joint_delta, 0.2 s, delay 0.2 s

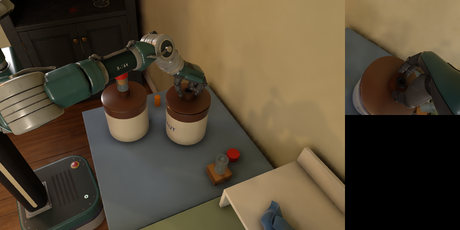R joints -15 132 19 96 110 -52 35, 562 -341 954, 2 2 -100, 98 -18 1, 34, tips 15 22 124, 23 71 125, 6 71 125, -10 43 56, -22 42 51. Torso joints 446. Camera 201 -848 1491, 35 59 -72, 87 -50 1

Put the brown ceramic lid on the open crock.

R501505487506502515502485t501517496i499491498m500491497r500500500l500500500 T498
